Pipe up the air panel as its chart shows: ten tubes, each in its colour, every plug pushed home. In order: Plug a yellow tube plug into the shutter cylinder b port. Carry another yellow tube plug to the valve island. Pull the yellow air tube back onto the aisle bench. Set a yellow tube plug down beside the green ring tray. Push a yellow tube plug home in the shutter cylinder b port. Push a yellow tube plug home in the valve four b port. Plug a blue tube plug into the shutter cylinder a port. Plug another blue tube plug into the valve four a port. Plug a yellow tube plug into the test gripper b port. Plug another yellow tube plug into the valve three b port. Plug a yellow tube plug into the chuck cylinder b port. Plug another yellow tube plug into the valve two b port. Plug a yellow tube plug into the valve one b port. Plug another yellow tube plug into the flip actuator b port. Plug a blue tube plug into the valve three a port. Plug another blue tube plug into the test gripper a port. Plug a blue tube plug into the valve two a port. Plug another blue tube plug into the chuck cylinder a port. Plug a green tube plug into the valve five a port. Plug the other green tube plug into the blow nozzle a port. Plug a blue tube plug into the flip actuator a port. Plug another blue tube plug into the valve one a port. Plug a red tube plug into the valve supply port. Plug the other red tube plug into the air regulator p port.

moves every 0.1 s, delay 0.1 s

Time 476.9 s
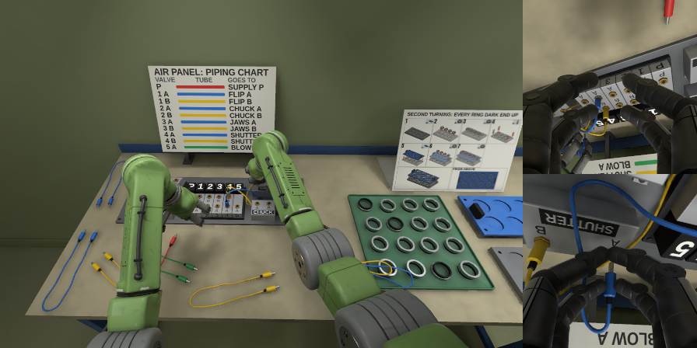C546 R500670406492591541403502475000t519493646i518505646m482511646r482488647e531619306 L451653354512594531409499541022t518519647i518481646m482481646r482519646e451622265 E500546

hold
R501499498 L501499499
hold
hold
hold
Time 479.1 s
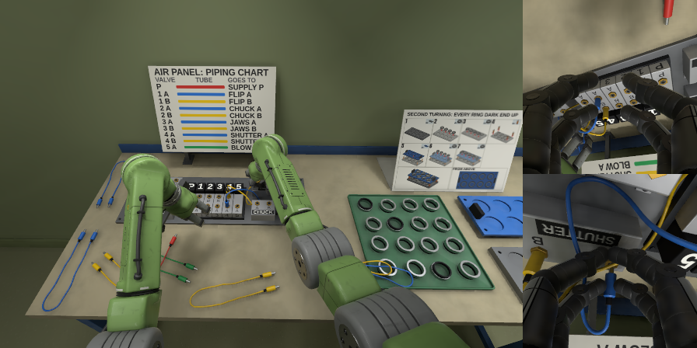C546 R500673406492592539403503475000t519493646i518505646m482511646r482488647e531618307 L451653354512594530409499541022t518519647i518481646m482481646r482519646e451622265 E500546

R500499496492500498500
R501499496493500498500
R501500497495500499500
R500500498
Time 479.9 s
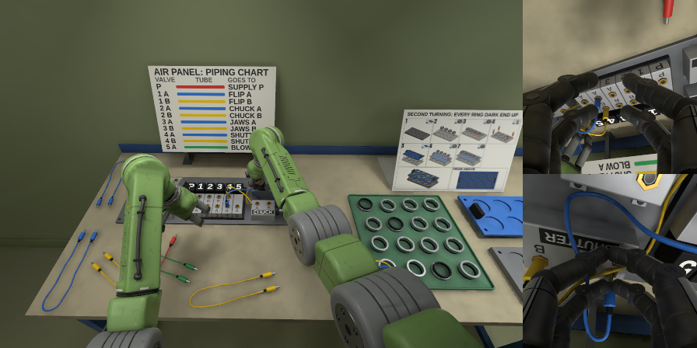C546 R500674405496596527403503475000t519493646i518505646m482508645r482492645e529609313 L451653354512594530409499541022t518519647i518481646m482481646r482519646e451622265 E500546

hold
hold
R501500499
hold
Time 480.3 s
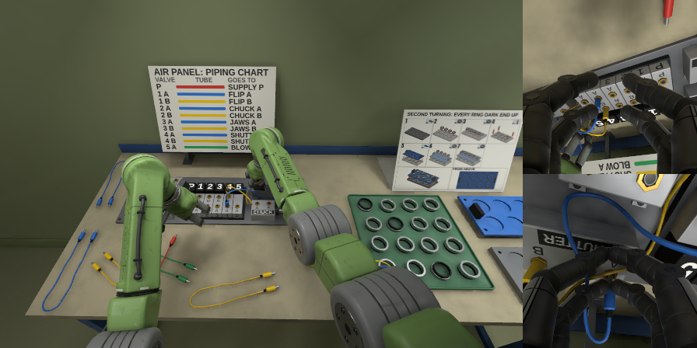C546 R500675405496596527403503475000t519493646i518505646m482507645r482492645e529609313 L451653354512594530409499541022t518519647i518481646m482481646r482519646e451622265 E500546

hold
hold
hold
hold
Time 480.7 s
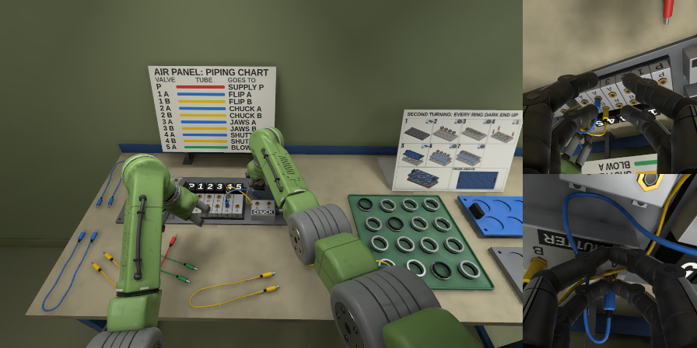C546 R500675405496596527403503475000t519493646i518506646m482507645r482492645e529608313 L451653354512594530409499541022t518519647i518481646m482481646r482519646e451622265 E500546

hold
hold
hold
hold
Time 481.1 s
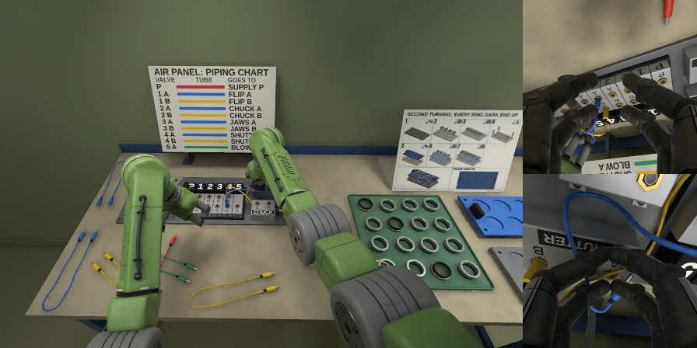C546 R500675405496596527403503475000t519493646i518506646m482507645r482493645e529608313 L451653354512594530409499541022t518519647i518481646m482481646r482519646e451622265 E500546

hold
hold
hold
hold
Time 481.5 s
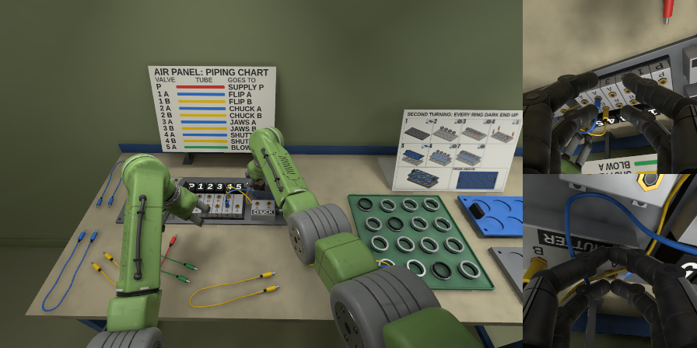C546 R500675405496596527403503475000t519493646i518506646m482507645r482493645e529608313 L451653354512594530409499541022t518519647i518481646m482481646r482519646e451622265 E500546

hold
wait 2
Rt500500499i500500499m500501500r500498500
Rt500495500i500506500m500506501r500494501
Rt500491501i500510501m500509502r500491502
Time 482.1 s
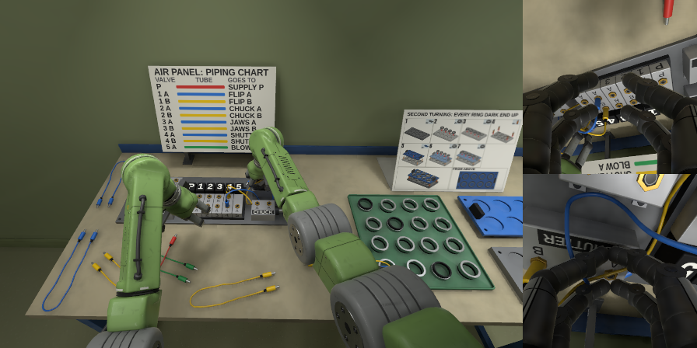C546 R500675405496596527403503475000t519492645i518507645m482509645r482491645e529608313 L451653354512594530409499541022t518519647i518481646m482481646r482519646e451622265 E500546

Rt500491501i500510501
R501499498t500492501i500509501r500495501
Ri500507501
Rt500496501
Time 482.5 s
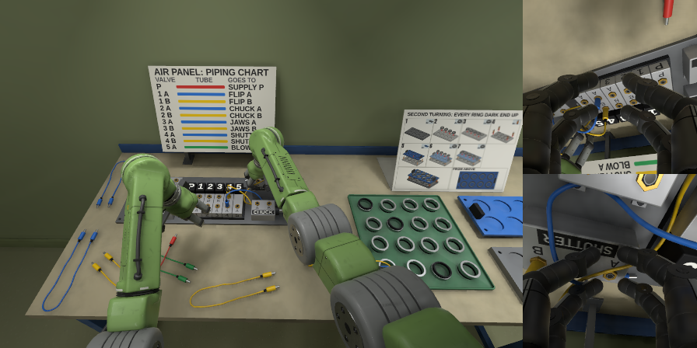C546 R500675405496596527403503475017t519483646i518516646m482516647r482484647e529608313 L451653354512594530409499541022t518519647i518481646m482481646r482519646e451622265 E500546

hold
Rt500499500i500501500m500498499r500502499
Rt500503499i500495499m500494498r500506498
hold
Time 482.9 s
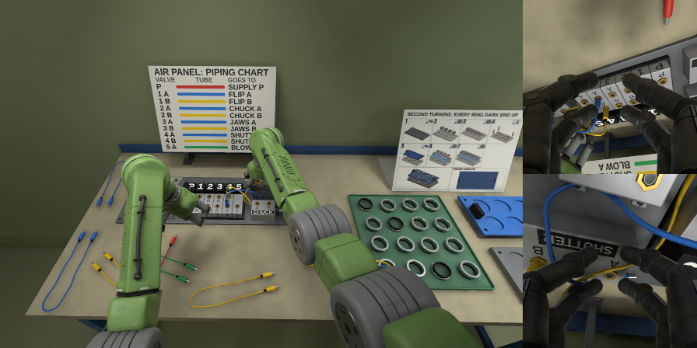C546 R500675405496596527403503475020t519482646i518518646m482515646r482485646e529608313 L451653354512594530409499541022t518519647i518481646m482481646r482519646e451622265 E500546

Rt500503499
Rt500502500
Ri500498500
Ri500499500
R502499498m500501501r500500501
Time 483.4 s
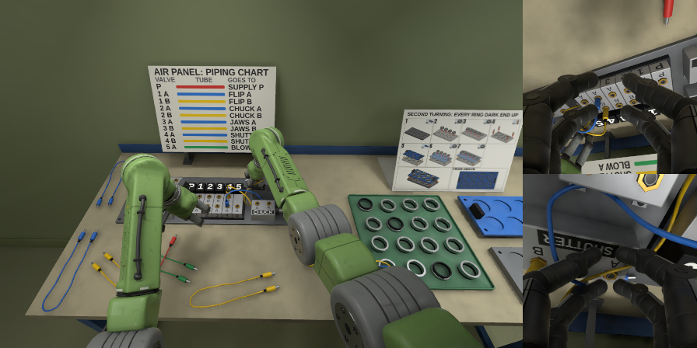C546 R500675404496596527403503475012t519485646i518513645m482510645r482489645e529609313 L451653354512594530409499541022t518519647i518481646m482481646r482519646e451622265 E500546

Ri500501500r500499501
Rt500499501
Ri500501501
hold
R501497498
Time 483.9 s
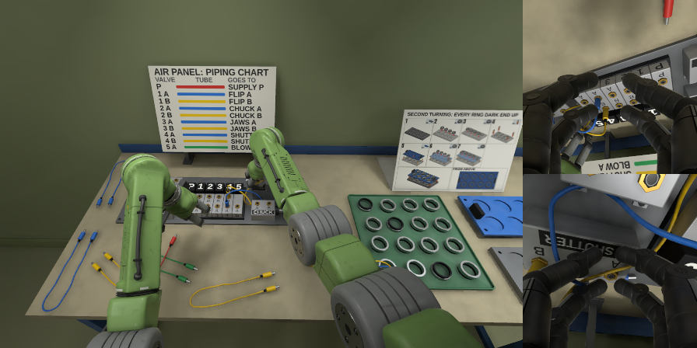C546 R500675404496596527403503475012t519486646i518513646m482512646r482489646e529609313 L451653354512594530409499541022t518519647i518481646m482481646r482519646e451622265 E500546

R501494498501500500500
R502488497503501501500
R502482495504501501500
R503479494503500501500
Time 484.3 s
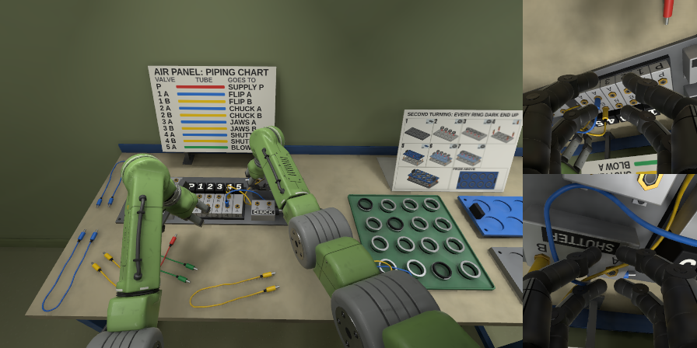C546 R501672404495596529403503475013t519485647i518514646m482512646r482489646e529611311 L451653354512594530409499541022t518519647i518481646m482481646r482519646e451622264 E500546

R504478493502500501500
R505479493502500501500
R505480492
R505480492501500500500t500499500i500503500m500505501r500495501
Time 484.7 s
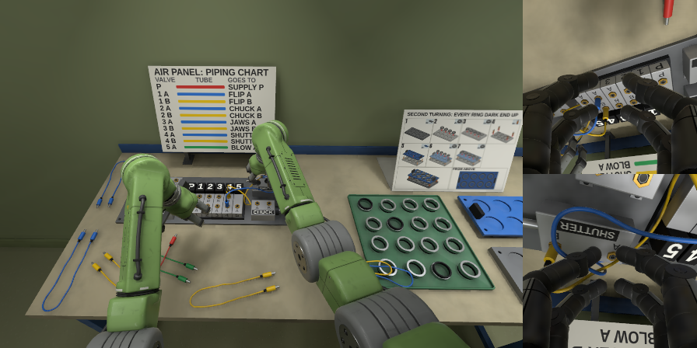C546 R502664402494594533403503476013t519485647i518514646m482512646r482489646e531615308 L451653354512594530409499541022t518519647i518481646m482481646r482519646e451622265 E500546

R506480491
R507480490501500500500t500499500
R508482489
R510484488
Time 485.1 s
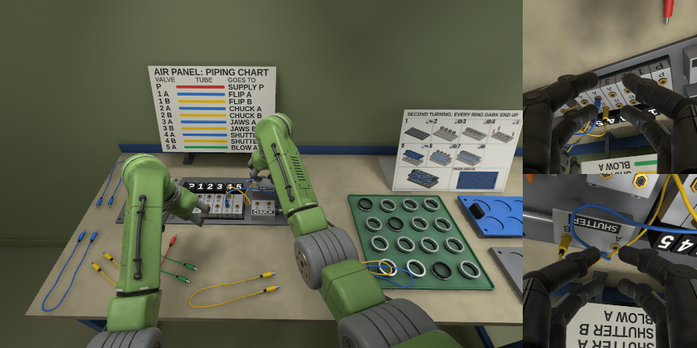C546 R504656399494594535403503476016t519484647i518516646m482516647r482485647e532617305 L451653354512594530409499541022t518519647i518481646m482481646r482519646e451622265 E500546

R512486487500499501500r500499500
R514487487501499501500
R515488487501498500500
R516489488
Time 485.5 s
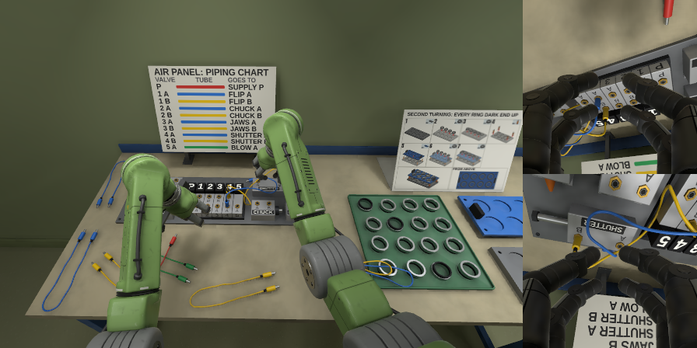C546 R508650394493593536403502475017t519484647i518517646m482516647r482484647e535620302 L451653354512594530409499541022t518519647i518481646m482481646r482519646e451622265 E500546

R517490488500498500500
R518491488500497500500
R519492488500497500500
R520493488500497500500e510507496 Le500499501
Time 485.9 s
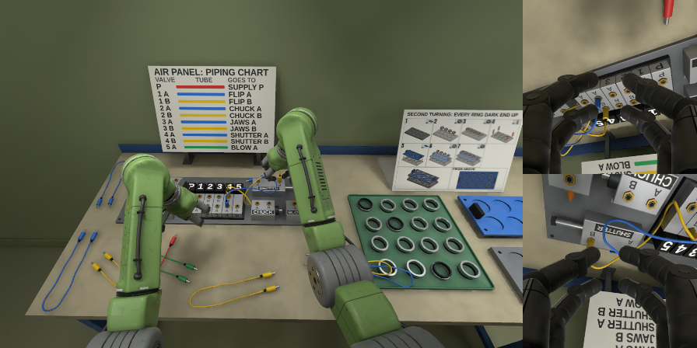C546 R515645389492593536404503472017t519484647i518517646m482516647r482483647e538622299 L451653354512594530409499541022t518519647i518481646m482481646r482519646e451622265 E500546

R519494489500497500500
R519494489500496500500
R519495489500496500500
R520496489500497500500
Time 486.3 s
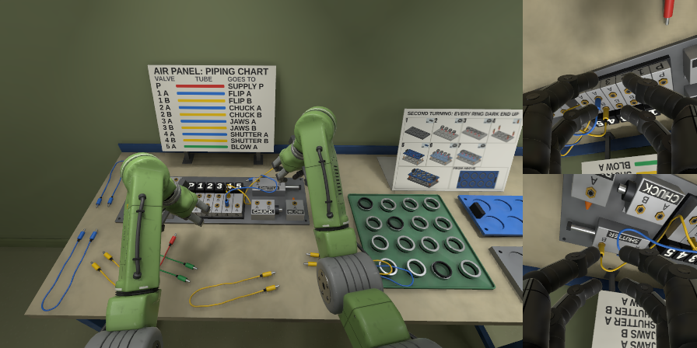C546 R523642385490592537406503467017t519484647i518517646m482516647r482483647e542624296 L451652354512594530409499541022t518519647i518481646m482481646r482519646e451621265 E500546

R520497489500497500500
R520497490500496500500
R518498491500496500500
R515499492500497500500
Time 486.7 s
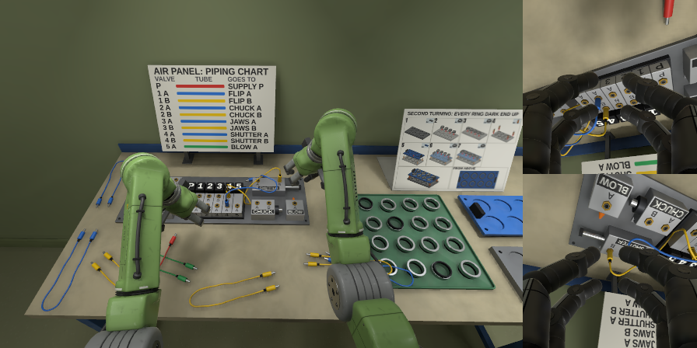C546 R532641380487592536408503462017t519484647i518517646m482516647r482483647e548625293 L451652354512594530409499541022t518519647i518481646m482481646r482519646e451621265 E500546

R512499493
R507499495500499500500
R503499497
hold
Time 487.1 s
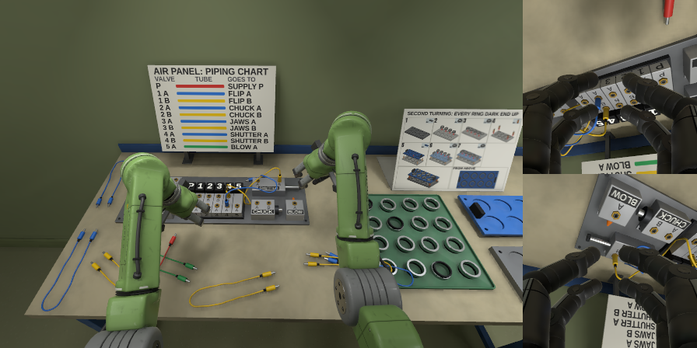C546 R536641378487592536409503460017t519484647i518517646m482516647r482483647e549626292 L451652354512594530409499541022t518519647i518481646m482481646r482519646e450621265 E500546

hold
hold
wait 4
E500509
E500532
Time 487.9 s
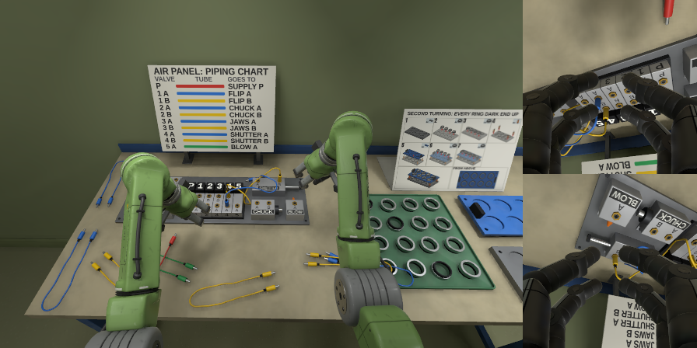C546 R536641378487592536409503459017t519484647i518517646m482516647r482483647e549626292 L451652354512594530409499541022t518519647i518481646m482481646r482519646e451621265 E500546

E500561
E500582
E500582
R500499499 E500560
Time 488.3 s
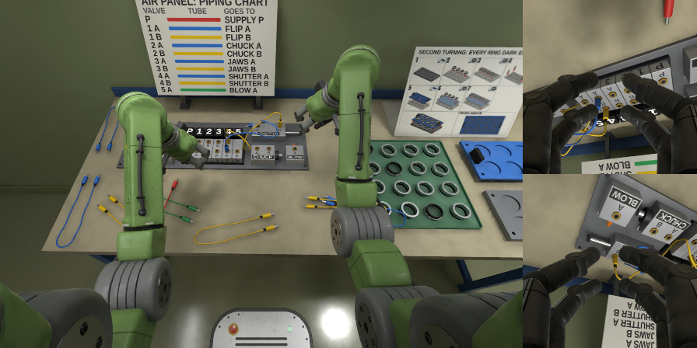C562 R536636381487592536409503459017t519484647i518517646m482516647r482483647e549621295 L451647357512594530409499541022t518519647i518481646m482481646r482519646e451616268 E500562

hold
hold
hold
hold
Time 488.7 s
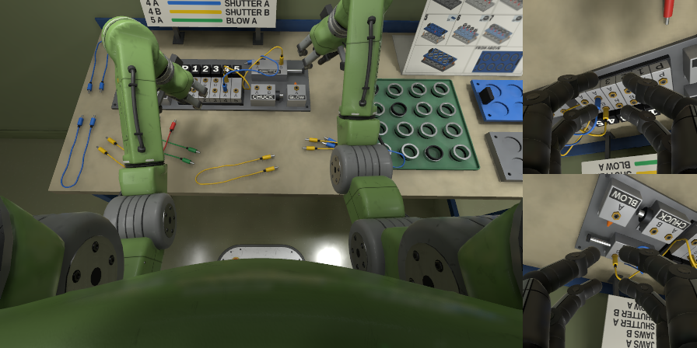C569 R536634383486592536409503459017t519484647i518517646m482516647r482483647e549619296 L451645359512594530409499541022t518519647i518481646m482481646r482519646e450614269 E500569

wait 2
E500499
R500500499 E500486
E500460
R500499499 E500431
E500416
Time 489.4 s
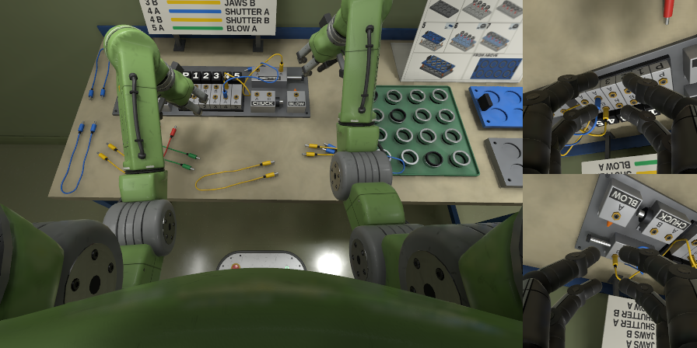C564 R536635382487592536409503459017t519484647i518517646m482516647r482483647e549620295 L451647358512594530409499541022t518519647i518481646m482481646r482519646e451615268 E500564

E500422
E500448
hold
hold
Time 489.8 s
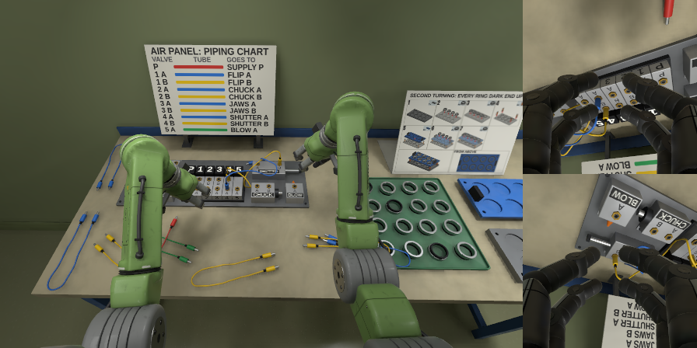C548 R536640379487592536409503459017t519484647i518517646m482516647r482483647e549625292 L451652355512594530409499541022t518519647i518481646m482481646r482519646e451620265 E500548

hold
hold
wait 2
B501501500
B505507500
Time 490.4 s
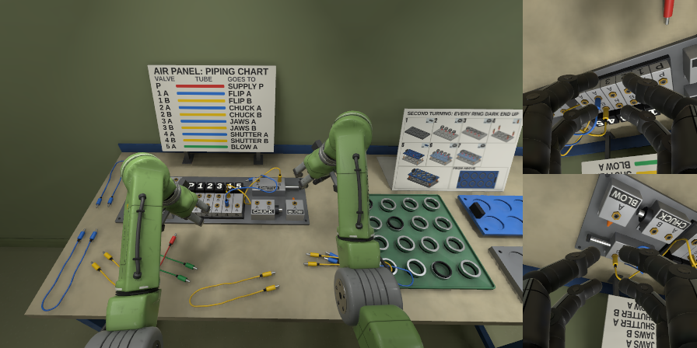C546 R536641378487592536409503459017t519484647i518517646m482516647r482483647e549626292 L451652354512594530409499541022t518519647i518481646m482481646r482519646e451621265 E500546

B513517500
B521529500
B528539500
B533547500
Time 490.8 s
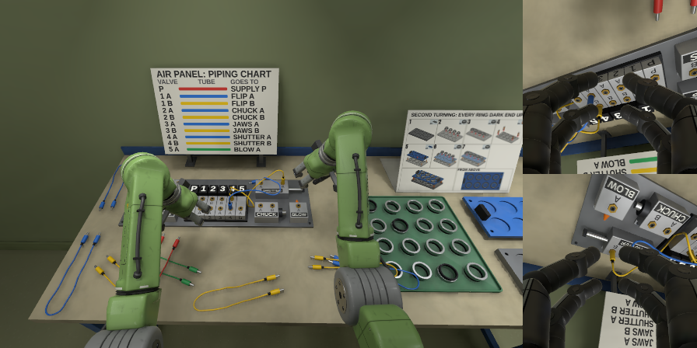C545 R535641380486592537409502459017t519484647i518517646m482516647r482483647e546626294 L450652356512594531409498541022t518519647i518481646m482481646r482519646e448621267 E500546

B537551500
B538552500
B535549500
B531543500
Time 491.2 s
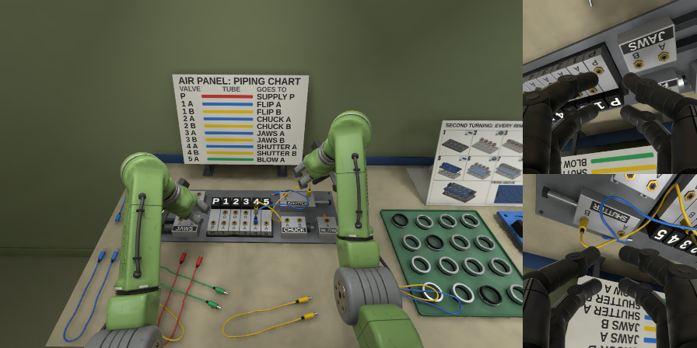C546 R536641379487592536409503459017t519484647i518517646m482516647r482483647e550626291 L451653355512594530409499541022t518519647i518481646m482481646r482519646e451621265 E500546

B525535500
B518525500
B509513500
hold
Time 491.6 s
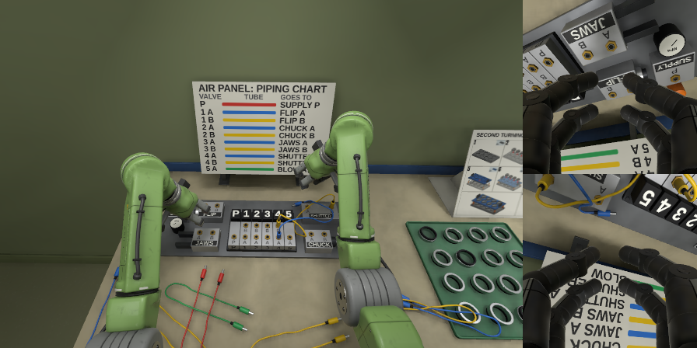C546 R537641378487592536409503460017t519484647i518517646m482516647r482483647e551626290 L452653354513594530409499541022t518519647i518481646m482481646r482519646e452621263 E500546

hold
hold
hold
hold
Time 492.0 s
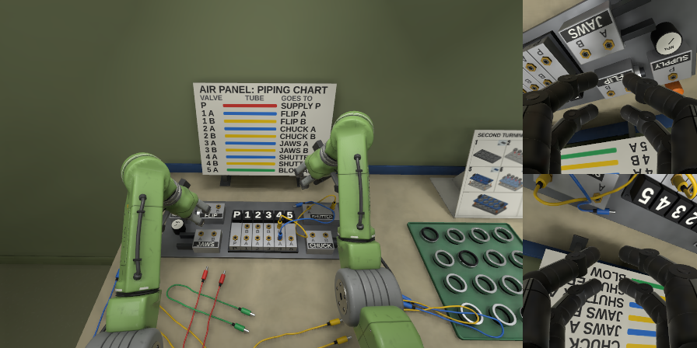C546 R536641378486592536409503460017t519484647i518517646m482516647r482483647e549626292 L451652354512594531409498541022t518519647i518481646m482481646r482519646e450621265 E500546

hold
hold
hold
hold
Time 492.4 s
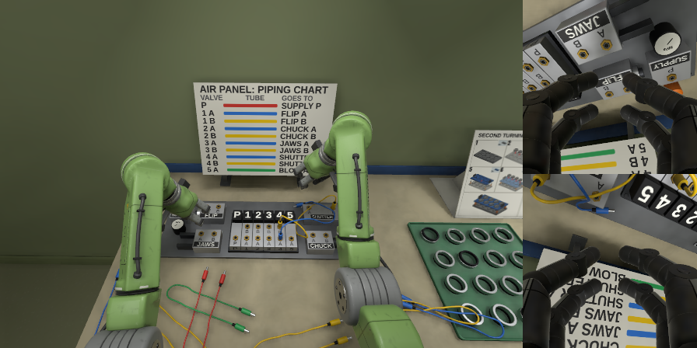C546 R536641378487592536409503459017t519484647i518517646m482516647r482483647e550626291 L451653354512595530409499541022t518519647i518481646m482481646r482519646e451621264 E500546

hold
R499500500498503502500t500498500i500501500m500502500r500498500
R497501501496506503500
R495501502494509505500r500499500
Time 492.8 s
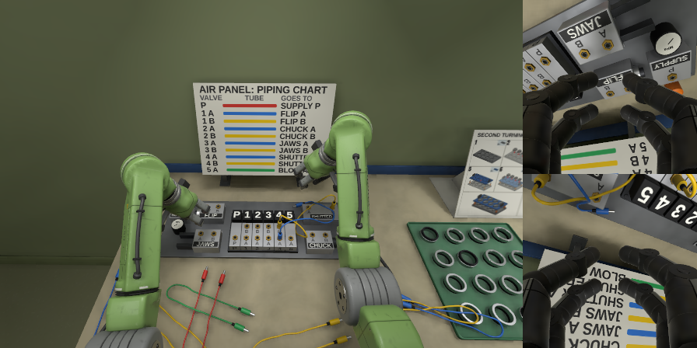C546 R536641379486592535408501461017t519483647i518517646m482517647r482483647e549625292 L451652355512594531409499541022t518519647i518481646m482481646r482519646e450621265 E500546

R493501502493512506500i500501500
R493502503492514507500
R493502503491515506500
R493503503491515506500
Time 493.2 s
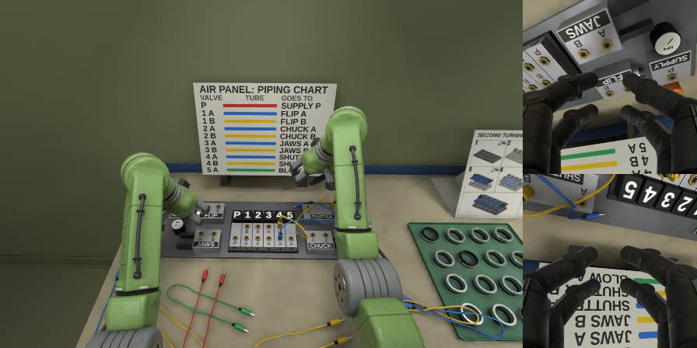C546 R533642379484594528403491477020t519482647i518518647m482518647r482482647e549622295 L451652354512594530409499541022t518519647i518481646m482481646r482519646e451621265 E500546

R493504502491515505500
R493504502492516504500
R494504502492516504500
R494505502492516503500
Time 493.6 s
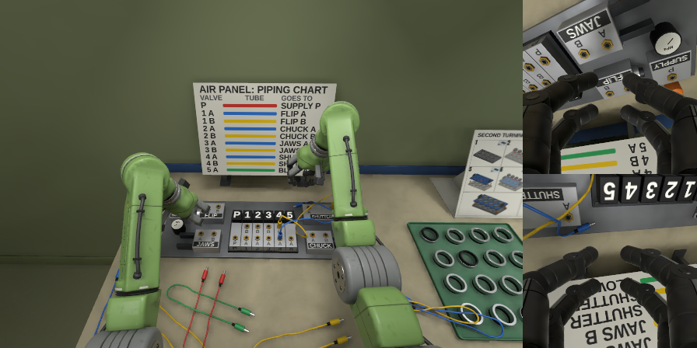C546 R530644381482596520402482501020t519482647i518518647m482518647r482482647e548617298 L451652354512594530409499541022t518519647i518481646m482481646r482519646e451621265 E500546

R495505502492516503500
R496505502492517502500
R497506502493517501500
R497506502493517501500
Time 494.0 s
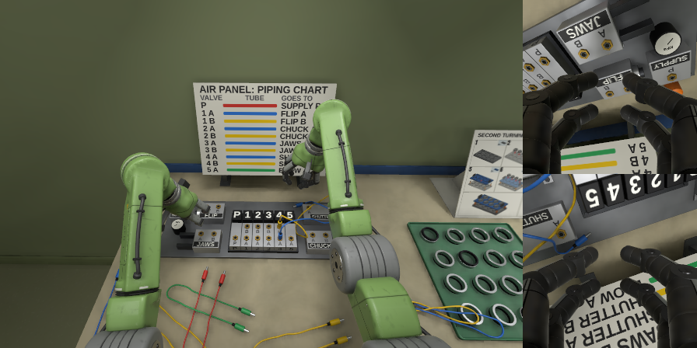C546 R528646382482598512406480526020t519482647i518518647m482518647r482482647e546613301 L451652354512594530409499541022t518519647i518481646m482481646r482519646e451621265 E500546

R498506502493517501500
R499506502494517500500
R500507502494517500500
R500508502494518500500
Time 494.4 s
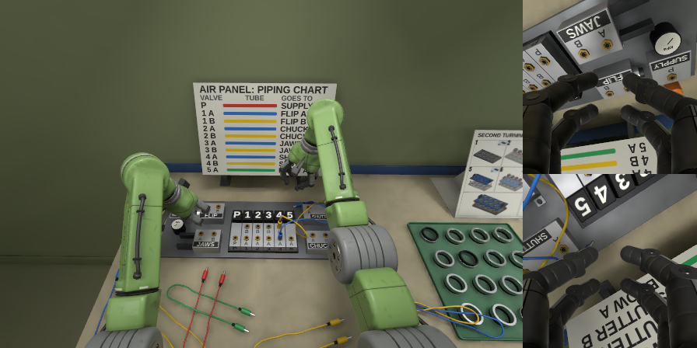C546 R527649383484598506416483551020t519482647i518518647m482518647r482482647e545610304 L451652354512594530409499541022t518519647i518481646m482481646r482519646e451621265 E500546

R500508502495518500500
R499508501495518499500
R500508501495518499500
R500509502496518498500e497500507 Le500499502
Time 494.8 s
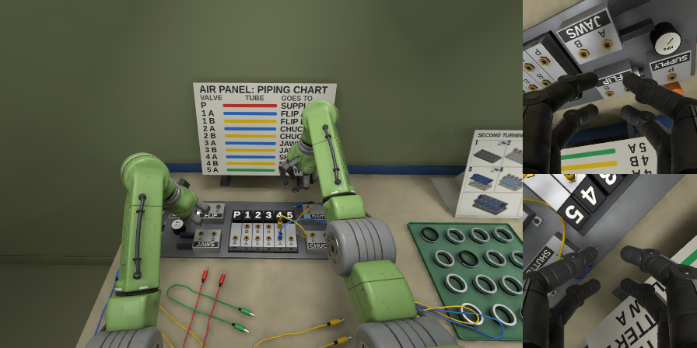C546 R526653385486599501434489574020t519482647i518518647m482518647r482482647e544606307 L451652354512594530409499541022t518519647i518481646m482481646r482519646e451621265 E500546

R500510502496517498500
R499511501497517498500
R499511501497518499500
R500512501497518498500
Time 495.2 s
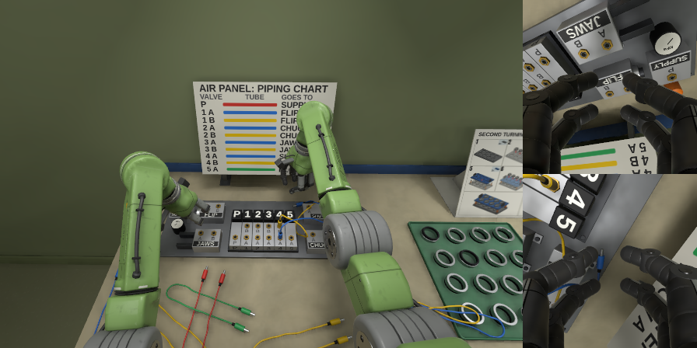C546 R526657386488599499452495588020t519482647i518518647m482518647r482482647e543606308 L451652354512594530409499541022t518519647i518481646m482481646r482519646e451620264 E500546

R500511502497518498500
R500512501498518498500
R500512501499518498500
R500513500499517498500
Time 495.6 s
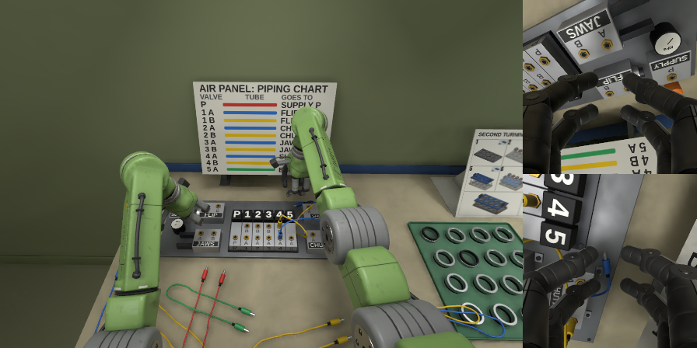C546 R526662387490599497477500597020t519482647i518518647m482518647r482482647e542605310 L451652354512594530409499541022t518519647i518481646m482481646r482519646e451620264 E500546

R500511501499516498500
R500508500499513499500
R500505500499509499500
R500503499
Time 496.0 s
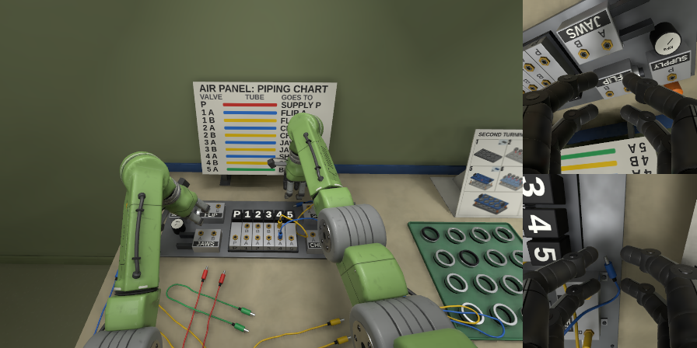C546 R526667388492600497500503600020t519482647i518518647m482518647r482482647e541605311 L451652354512594530409499541022t518519647i518481646m482481646r482519646e451620264 E500546

R500500499501501500500
hold
hold
R502501498500501500500e500495502
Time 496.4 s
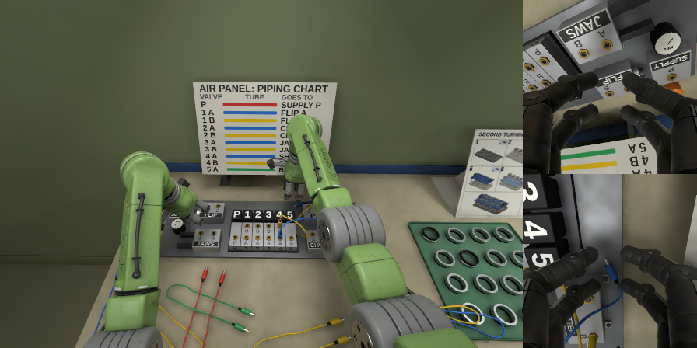C546 R526668389492600497504503600020t519482647i518518647m482518647r482482647e541605311 L451652354512594530409499541022t518519647i518481646m482481646r482519646e451620264 E500546

R503505498
R503508499500501500500
R504512498500502500500
R504511499
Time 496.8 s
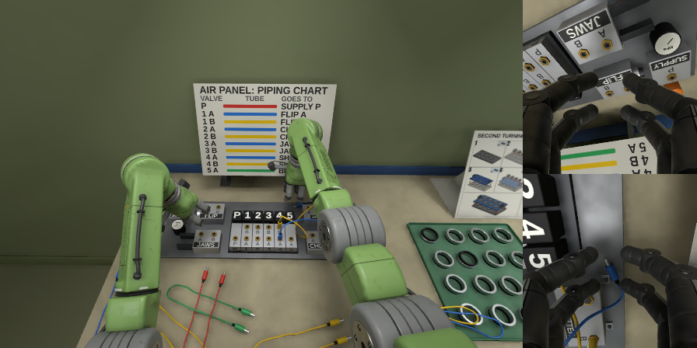C546 R527671389492600497505503600020t519482647i518518647m482518647r482482647e542605311 L451653354512594530409499541022t518519647i518481646m482481646r482519646e451620264 E500546

R504511498500502500500
R503512499
R502511499
R501511499
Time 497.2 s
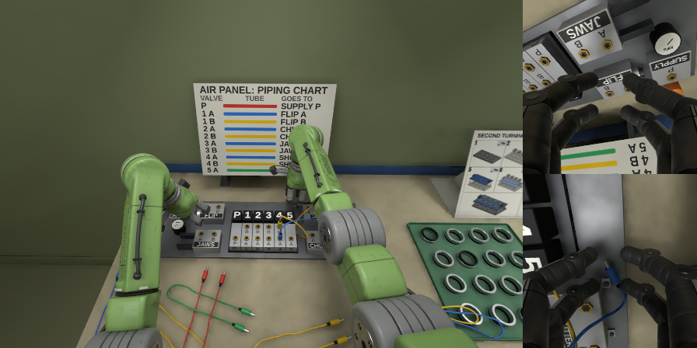C546 R528676389492600497507503600020t519482647i518518647m482518647r482482647e542607312 L451653354512594531409499541022t518519647i518481646m482481646r482519646e451620265 E500546

R500511498
R500511498
R501510498
R502508499
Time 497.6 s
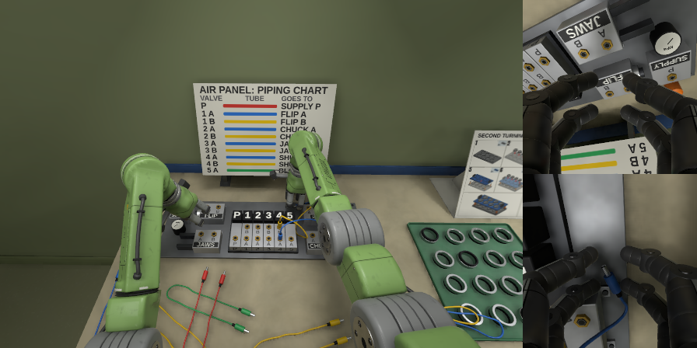C546 R528682389492600497507504600020t519482647i518518647m482518647r482482647e542609312 L451653354512594530409499541022t518519647i518481646m482481646r482519646e451620264 E500546

R503505499
R502502499
hold
hold
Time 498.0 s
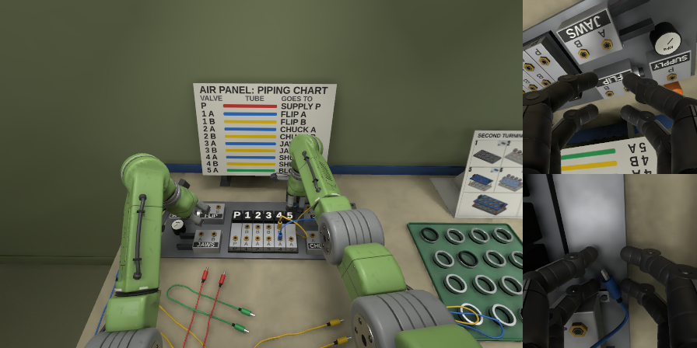C546 R529684389492600497507503600020t519482647i518518647m482518647r482482647e542609312 L451653354512594530409499541022t518519647i518481646m482481646r482519646e451620264 E500546

hold
R501500499t500503500i500497500m500497500r500503500
Rt500505500i500495500m500495500r500505500
Rt500505500m500495500r500505500
Rt500505500i500495500m500495500r500505500
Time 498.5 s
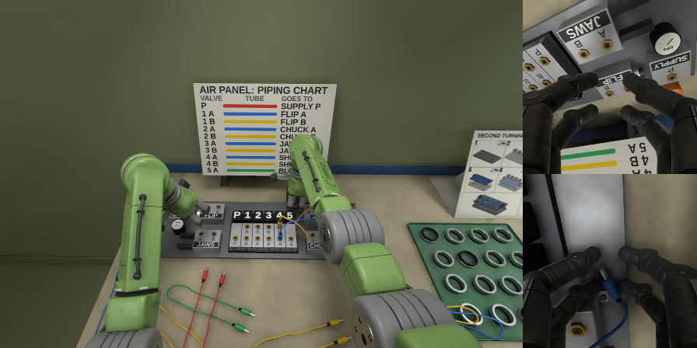C546 R529684389492600497507503600014t519485647i518515647m482515647r482485647e543609312 L451653354512594530409499541022t518519647i518481646m482481646r482519646e451620264 E500546

Rt500505500i500495500m500498500r500505500
Rt500505500i500495500m500500499r500501500
Rt500505500i500495500m500500499r500500499
Rt500505500i500495500
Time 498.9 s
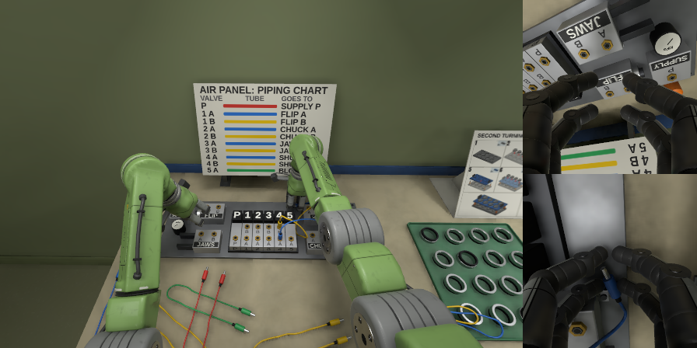C546 R529684389492600497507503600002t519492647i518509647m482515647r482487647e543609312 L451653354512594531409499541022t518519647i518481646m482481646r482519646e451620264 E500546

Rt500501499i500499499m500498499r500503499
Rt500503498i500494497m500493498r500508498
hold
Rm500493498r500508498
